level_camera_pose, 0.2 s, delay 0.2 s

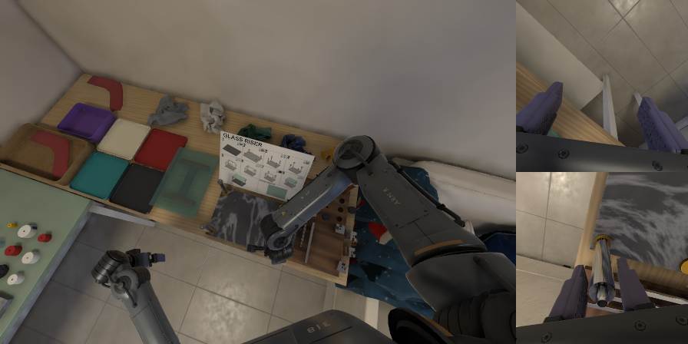R 65 836 11, 0 100 0, -17 0 99, 38. L -420 824 -37, 0 100 0, -96 0 -30, 94. Base. Head -17 68. Camera 986, 0 92 38, 100 0 0
R516709253500600500483500599038 L395706241500600500404500470094 B500500500 E500500

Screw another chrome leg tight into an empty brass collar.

R516709253500600500412500548038
